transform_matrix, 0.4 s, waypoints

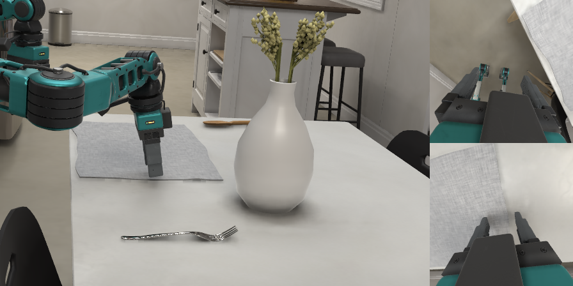R 416 -474 776, 16 -9 -98, -68 -73 -5, 58. L 472 -25 829, 0 0 -100, 0 -100 0, 94. Camera -680 -1353 1232, 80 53 -27, 57 -81 8
right matrix: 0.711 -0.684 0.165 0.416 -0.681 -0.728 -0.085 -0.474 0.179 -0.052 -0.983 0.776; gripper: 0.058
left matrix: 1.000 0.002 0.000 0.472 0.002 -1.000 0.000 -0.025 0.000 0.000 -1.000 0.829; gripper: 0.094

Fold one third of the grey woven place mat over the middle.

right matrix: 0.711 -0.684 0.164 0.416 -0.680 -0.728 -0.086 -0.474 0.178 -0.051 -0.983 0.754
